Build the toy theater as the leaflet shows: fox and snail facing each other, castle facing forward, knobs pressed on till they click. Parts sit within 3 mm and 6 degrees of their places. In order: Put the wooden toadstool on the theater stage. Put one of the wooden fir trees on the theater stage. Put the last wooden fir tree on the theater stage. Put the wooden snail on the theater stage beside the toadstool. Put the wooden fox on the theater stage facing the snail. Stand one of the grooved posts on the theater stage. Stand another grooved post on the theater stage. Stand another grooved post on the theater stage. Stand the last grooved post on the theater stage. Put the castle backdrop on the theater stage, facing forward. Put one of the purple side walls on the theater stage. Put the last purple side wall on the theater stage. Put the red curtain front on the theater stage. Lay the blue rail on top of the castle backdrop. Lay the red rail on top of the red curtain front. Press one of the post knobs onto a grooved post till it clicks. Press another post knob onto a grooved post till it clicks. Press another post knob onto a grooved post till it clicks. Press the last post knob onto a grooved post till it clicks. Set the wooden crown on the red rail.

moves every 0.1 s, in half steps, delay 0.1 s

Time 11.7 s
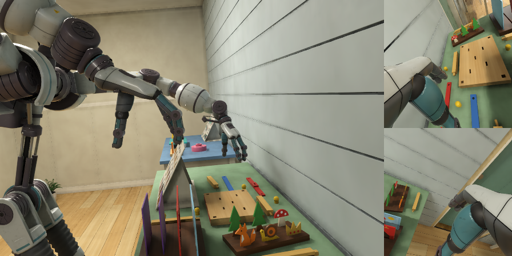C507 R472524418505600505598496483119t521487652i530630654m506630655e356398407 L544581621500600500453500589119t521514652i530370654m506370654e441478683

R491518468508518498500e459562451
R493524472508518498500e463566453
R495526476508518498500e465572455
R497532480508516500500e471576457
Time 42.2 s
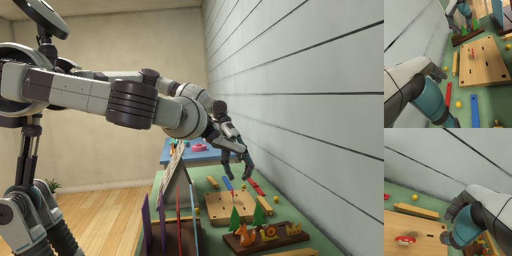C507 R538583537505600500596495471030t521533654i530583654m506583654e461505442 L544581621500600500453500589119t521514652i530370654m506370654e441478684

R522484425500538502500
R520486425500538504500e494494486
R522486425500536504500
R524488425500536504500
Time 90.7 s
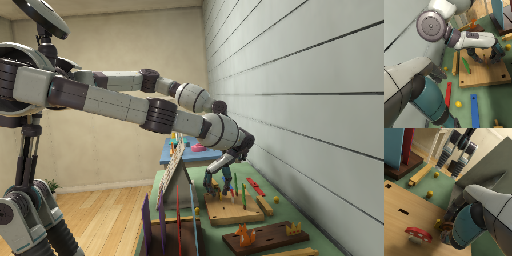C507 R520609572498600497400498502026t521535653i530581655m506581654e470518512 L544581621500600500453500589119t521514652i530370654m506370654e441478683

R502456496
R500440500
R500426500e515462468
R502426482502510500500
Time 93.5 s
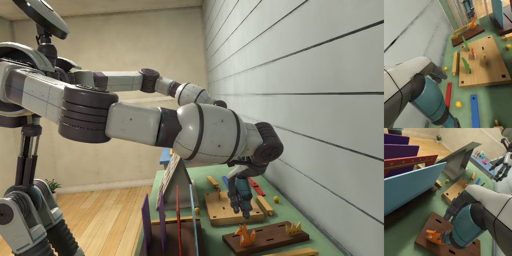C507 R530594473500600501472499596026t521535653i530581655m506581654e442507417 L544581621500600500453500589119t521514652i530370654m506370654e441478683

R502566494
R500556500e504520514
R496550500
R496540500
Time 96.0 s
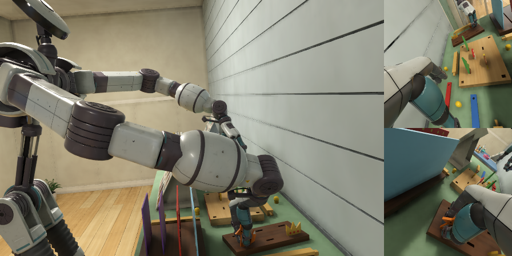C507 R530614472500600500473500596003t521544653i530567655m506568655e443517422 L544581621500600500453500589119t521514652i530370654m506370654e441478683

hold
Rt501511497i500493498m500497499
hold
Rt501510497
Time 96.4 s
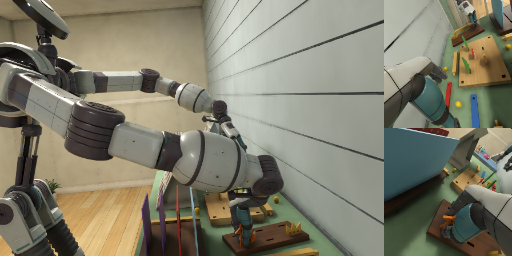C507 R530614472500600500473500596002t521546653i530568655m505568654e443517422 L544581621500600500453500589119t521514652i530370654m506370654e441478683

R502494500m501496498
R502486500
R502470500
R500458498e496474482
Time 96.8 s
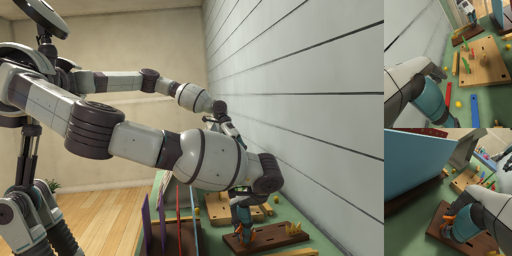C507 R530612472500600500473500596002t521546653i530567655m506568654e443517422 L544581621500600500453500589119t521514652i530370654m506370654e441478683

R500446502500504500500
R496438512500510500500
R493446528500518500500
R489468542500528500500
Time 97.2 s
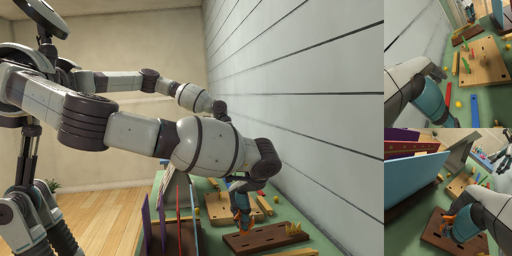C507 R530601474500600500477500597002t521546653i530567655m506568654e441511417 L544581621500600500453500589119t521514652i530370654m506370654e441478684

R487488550502534500500e479488477
R487496552502536500500
R491494552502536500500
R489500552500536500500
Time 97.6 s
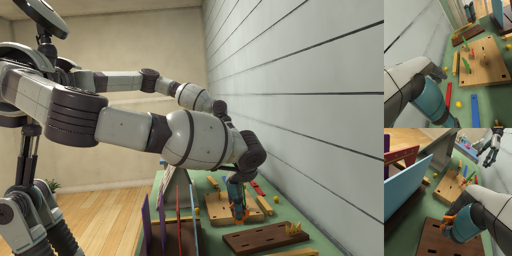C507 R528598484500600500500500600002t521546653i530567655m506568654e437508412 L544581621500600500453500589119t521514652i530370654m506370654e441478683

R489498552502536498500
R489494554502536498500e492484486
R487496554502536500500
R491494554500536500500
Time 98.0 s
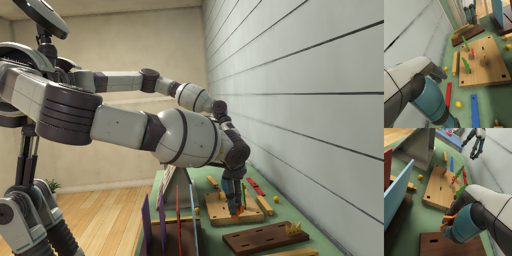C507 R525597494500600500525500597002t521546653i530567655m506568654e435506409 L544581621500600500453500589119t521514652i530370654m506370654e441478683

R491492554500536498500
R491490556500536498500
R489492554502536498500e512476504
R489496552502536500500
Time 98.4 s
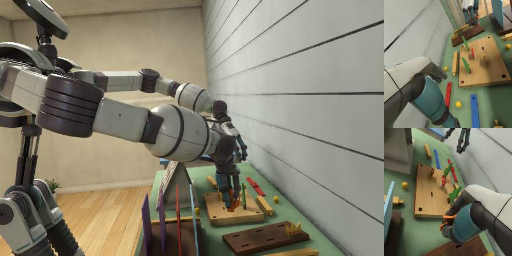C507 R524596505500600499549501587001t521546653i530567655m506568654e436502409 L544581621500600500453500589119t521514652i530370654m506370654e441478683

R489500550500536500500
R491500552500536500500
R495500552500536498500
R497500548500536498500
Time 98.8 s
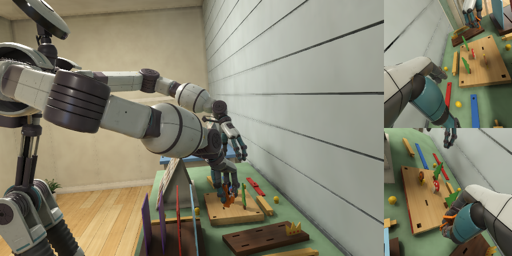C507 R522596516500600500569500572001t521546653i530567655m506568654e439501411 L544581621500600500453500589119t521514652i530370654m506370654e441478683

R499500546500536498500
R501500548500536500500e517532530
R501502548500536500500
R501502546500536498500
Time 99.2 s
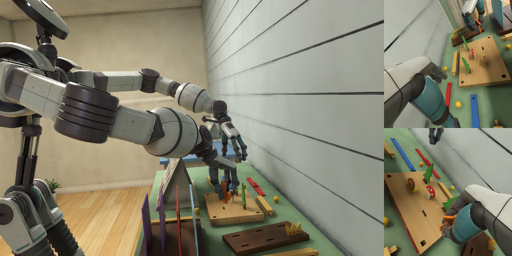C507 R522595525500600500585500553001t521546653i530567655m506568654e442507416 L544581621500600500453500589119t521514652i530370654m506370654e441478683

R497504542500536498500
R499502540500536498500e523532539
R503502538500536500500
R501506538500534500500
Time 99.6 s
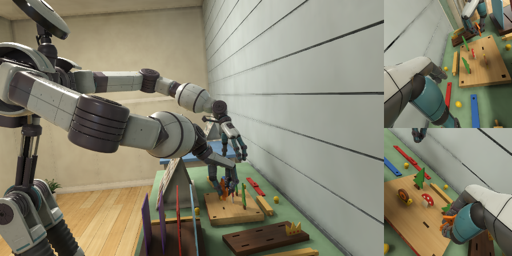C507 R522596534501600501595499530001t521546653i530567655m506568654e445514423 L544581621500600500453500589119t521514652i530370654m506370654e441478683

R501506538498530500500
R499508536498528500500
R501516530498522500500
R501530522498516500500
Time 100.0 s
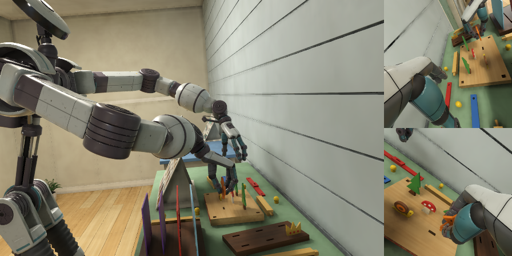C507 R522597541500600501600499509001t521546653i530567655m506568654e450519432 L544581621500600500453500589119t521514652i530370654m506370654e441478683

R502538514e507518526
R502536510
R504528506
R500526504500500500500
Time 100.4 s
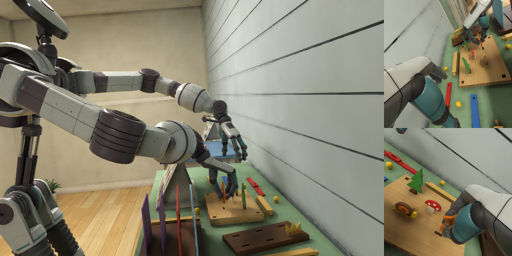C507 R523603544500600500600500504001t521546653i530567655m506568654e451523438 L544581621500600500453500589119t521514652i530370654m506370654e441478683

R500518502
hold
hold
hold
R498502498500500498500
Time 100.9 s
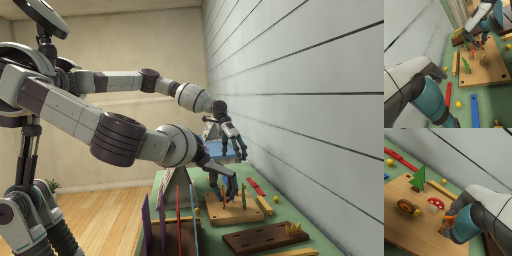C507 R523606544500600500600500504001t521546653i530567655m506568654e451526439 L544581621500600500453500589119t521514652i530370654m506370654e441478683

R496504498
R496504498502500496500
R498504498502500496500
R498504498502500496500
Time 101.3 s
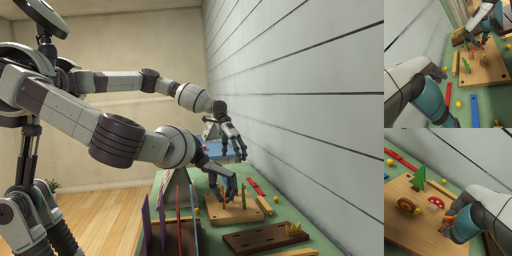C507 R523607544503600501600497504001t521546653i530567655m506568654e451526438 L544581621500600500453500589119t521514652i530370654m506370654e441478683

R496506500
R498504500500500498500
R498504498500500498500
hold
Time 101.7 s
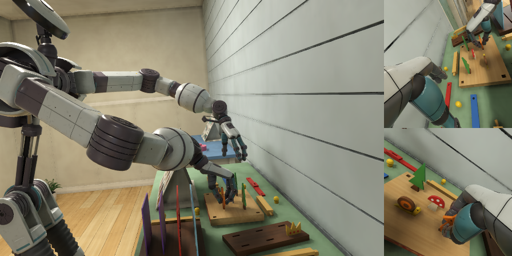C507 R522608544504600501600496504001t521546653i530567655m506568654e450527438 L544581621500600500453500589119t521514652i530370654m506370654e441478683

hold
hold
R502500502
R502502504500500498500
R502504504
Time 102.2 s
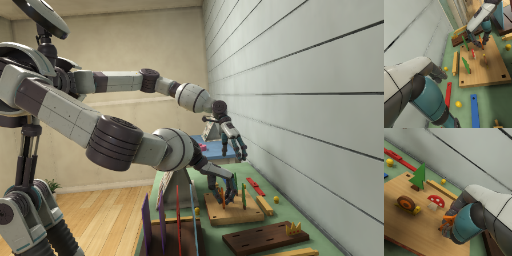C507 R522608544505600501600495504001t521546653i530567655m506568654e449528437 L544581621500600500453500589119t521514652i530370654m506370654e441478683

R500504502
R500504500
R500508500
R500500500t502510497m500497499
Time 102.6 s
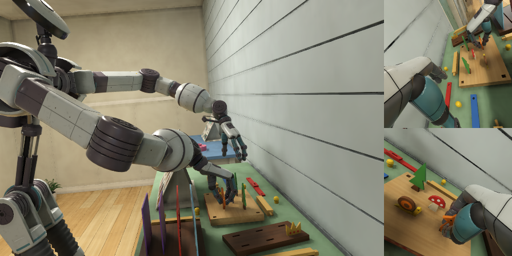C507 R522608544506600501600494504001t521546653i530567655m506568654e449528438 L544581621500600500453500589119t521514652i530370654m506370654e441478683

hold
hold
hold
hold
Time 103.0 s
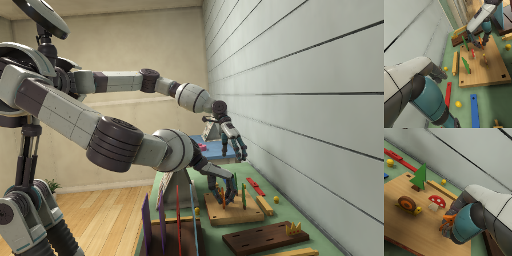C507 R522608544505600501600495504001t522546653i530567655m506568654e449528438 L544581621500600500453500589119t521514652i530370654m506370654e441478683

hold
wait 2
R500502500
hold
R500502498
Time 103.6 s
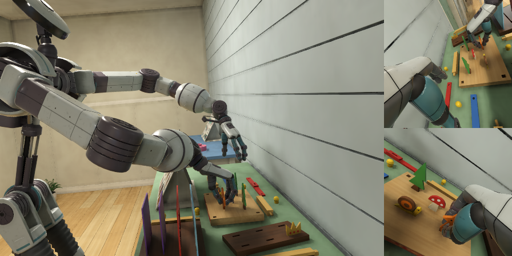C507 R522609544505600501600494504001t522546653i530567655m506568654e449528438 L544581621500600500453500589119t521514652i530370654m506370654e441478683

hold
R502502498
R502502500
R502504500
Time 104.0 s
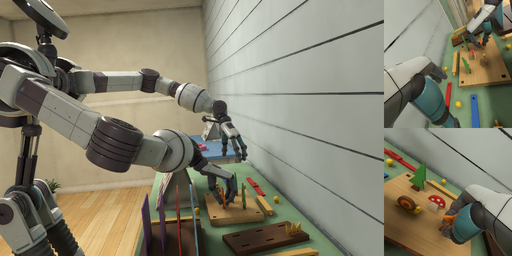C507 R523609544506600501600494504001t522546653i530567655m506568654e449528438 L544581621500600500453500589119t521514652i530370654m506370654e441478683

hold
R502502500
hold
hold
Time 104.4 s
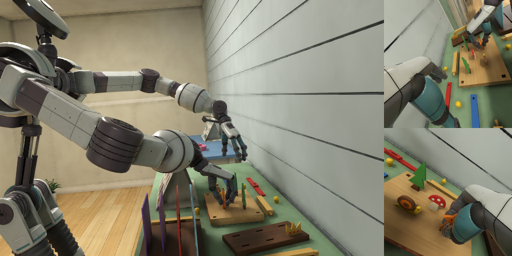C507 R523609544505600501600495504001t522546653i530567655m506568654e449529438 L544581621500600500453500589119t521514652i530370654m506370654e441478683

hold
R500500500
R500502500
R498502500
R498502500
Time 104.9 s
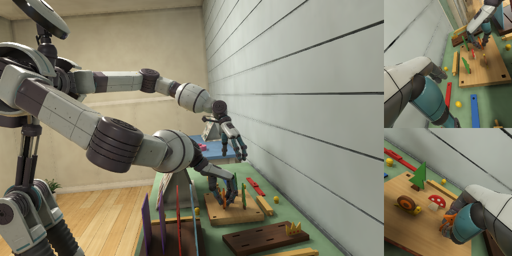C507 R523609544505600501600494504001t522546653i530567655m506568654e449529438 L544581621500600500453500589119t521514652i530370654m506370654e441478683

R498502500
hold
R500502500
R500502500
hold
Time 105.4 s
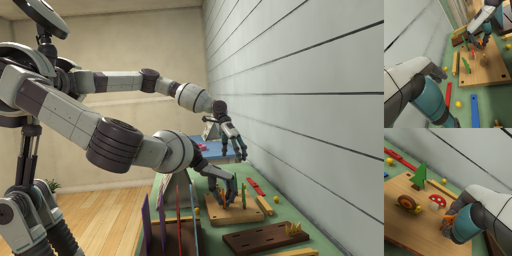C507 R523610544506600501600494504001t522546653i530567655m506568654e449529438 L544581621500600500453500589119t521514652i530370654m506370654e441478683

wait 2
R500502500
R500504500
R500508500
R500508500
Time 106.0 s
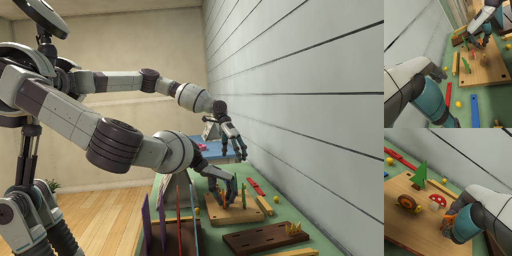C507 R523610544505600501600494504001t522546653i530567655m506568654e449529438 L544581621500600500453500589119t521514652i530370654m506370654e441478683

R500508500
R500506500
R500506498
R500510498
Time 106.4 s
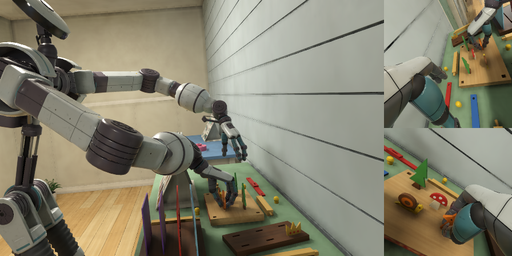C507 R523611544506600501600494504001t522546653i530567655m506568654e449530438 L544581621500600500453500589119t521514652i530370654m506370654e441478683

R500500500
hold
hold
hold
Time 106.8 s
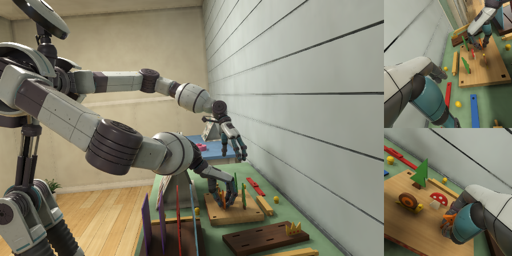C507 R522611544505600501600494504002t522546653i530567655m506568654e448530438 L544581621500600500453500589119t521514652i530370654m506370654e441478683

hold
hold
hold
R500502498
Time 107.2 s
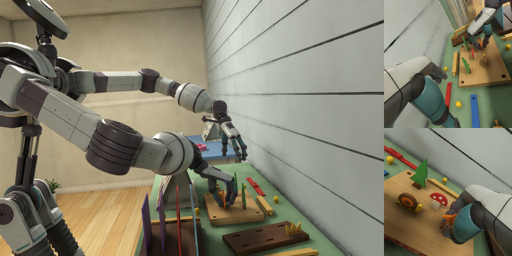C507 R523611544506600501600494504002t522546653i530567655m506568654e448530438 L544581621500600500453500589119t521514652i530370654m506370654e441478683

hold
R498502498
hold
R498504500
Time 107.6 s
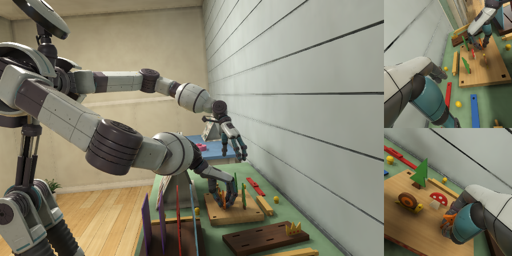C507 R522612544505600501600494504002t522546653i530567655m506568654e448530438 L544581621500600500453500589119t521514652i530370654m506370654e441478683

R498506500
hold
R500500500
hold
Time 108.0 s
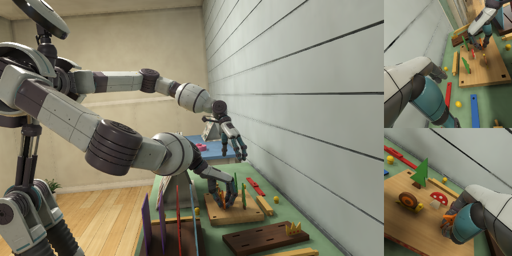C507 R522612544506600501600494504001t522546653i530567655m506568654e448530438 L544581621500600500453500589119t521514652i530370654m506370654e441478683

hold
hold
hold
hold
R500500498t500505498i500496498m500498499
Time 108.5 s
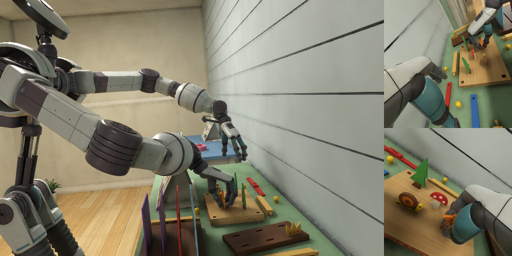C507 R522612544506600501600494504002t522546653i530567655m506568654e448530438 L544581621500600500453500589119t521514652i530370654m506370654e441478683

Rt500501500i500499500m500499500
Rt500499500i500501500m500501500
hold
Rt500499500i500501500m500501500
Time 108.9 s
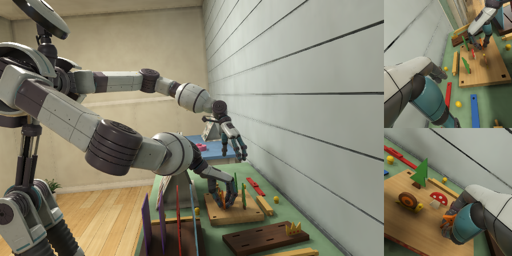C507 R522612544506600501600494504004t522545653i530568655m506569655e448530438 L544581621500600500453500589119t521514652i530370654m506370654e441478683

Ri500501500m500502500
Rt500496500i500505500m500505500
Rt500492500i500510500m500509500
Rm500508500
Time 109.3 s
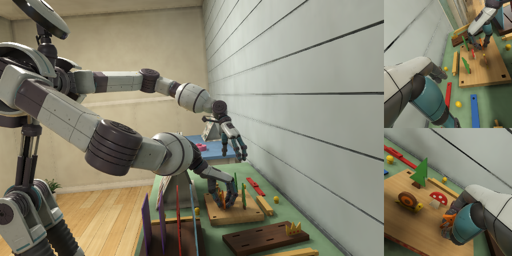C507 R522612544505600501600494504008t522543653i530570655m506571655e448530438 L544581621500600500453500589119t521514652i530370654m506370654e441478683

Rt500496500
hold
hold
hold
hold
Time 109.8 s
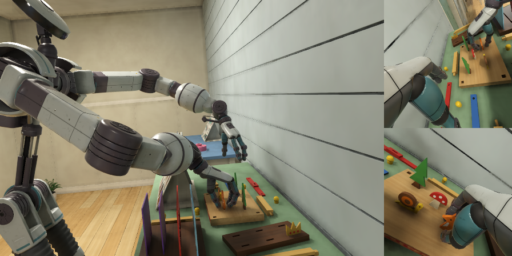C507 R522612544505600501600494504023t522536653i530579655m506579655e448530438 L544581621500600500453500589119t521514652i530370654m506370654e441478683

R500496500
R498488502
R498474502
R498460502
R500446502
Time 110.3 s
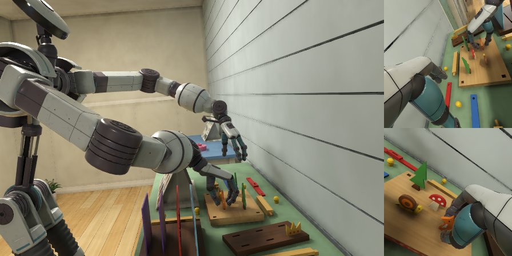C507 R522608544506600501600494504023t522536653i530579655m506579655e448530438 L544581621500600500453500589119t521514652i530370654m506370654e441478683

R498434502e510468490
R498424498500498500500
R500418484498494500500
R501426462498488502500e493448452
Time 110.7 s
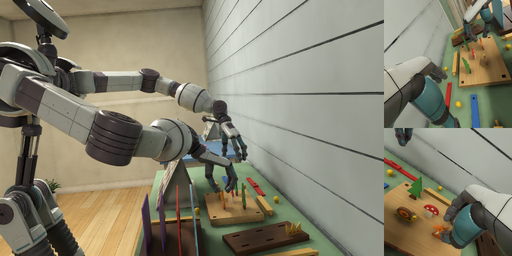C507 R522594544506600501600494505023t522536653i530579655m506579655e450524435 L544581621500600500453500589119t521514652i530370654m506370654e441478683

R502438438498480504500
R504454420498474504500
R504462412500470504500e454444419
R504466416500472504500
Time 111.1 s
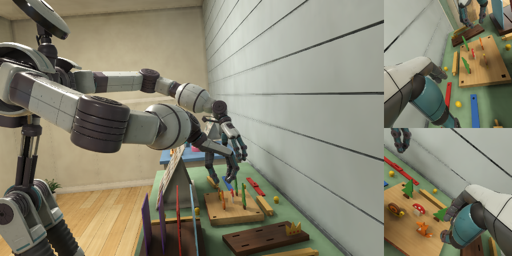C507 R522583532504600500598496520023t522536653i530579655m506579655e446514424 L544581621500600500453500589119t521514652i530370654m506370654e441478683

R504470424500474504500
R502476432498476504500
R502476436498478504500
R503476442500482504500e469462463
